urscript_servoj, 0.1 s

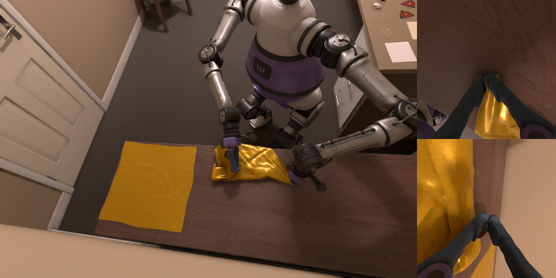R joints 75 -17 -87 52 -136 26 -40, 589 304 852, 52 74 -42, 46 17 87, 1. L joints 85 78 -87 101 89 -89 -53, 439 474 822, 0 0 -100, 97 25 0, 1. Torso joints 105. Camera 754 577 1688, -17 -47 -87, -79 60 -17
servoj([1.3077, -0.3039, -1.5168, 0.9008, -2.3802, 0.4529, -0.6940]) # right
rq_move(252) # right
servoj([1.4920, 1.3646, -1.5116, 1.7587, 1.5544, -1.5590, -0.9228]) # left
rq_move(252) # left
set_torso([0.105])

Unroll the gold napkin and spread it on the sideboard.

servoj([1.3076, -0.3008, -1.5175, 0.9097, -2.3938, 0.4598, -0.6873]) # right
rq_move(219) # right
rq_move(255) # left
